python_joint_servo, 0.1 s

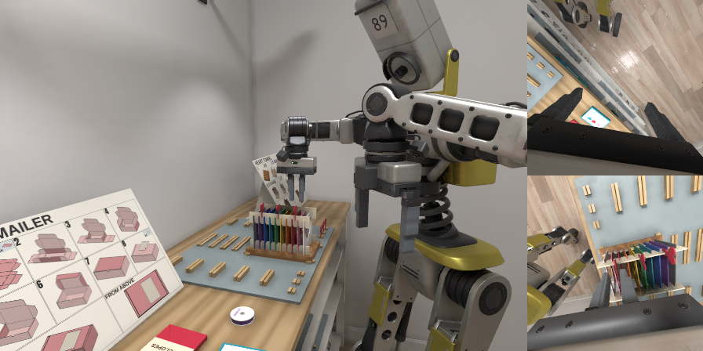R joints 85 61 -81 137 -89 95 22, 305 -198 208, 1 0 -100, 81 -59 1, 18. L joints 81 66 -66 132 -82 104 -114, 322 240 251, 0 0 -100, 0 100 0, 110. Torso joints 469. Base. Camera 645 680 441, -26 -95 -17, -96 27 -2
right.servo_j([1.479, 1.057, -1.406, 2.389, -1.549, 1.659, 0.384])
right.gripper.move(0.018)
left.servo_j([1.410, 1.151, -1.153, 2.298, -1.439, 1.815, -1.992])
left.gripper.move(0.110)
torso.move(0.469)
base.move(0.000, 0.000, 0.000)

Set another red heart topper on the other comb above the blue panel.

right.servo_j([1.479, 1.059, -1.405, 2.395, -1.549, 1.659, 0.387])
left.servo_j([1.411, 1.155, -1.151, 2.304, -1.436, 1.815, -1.989])
base.move(-0.030, 0.000, 0.000)
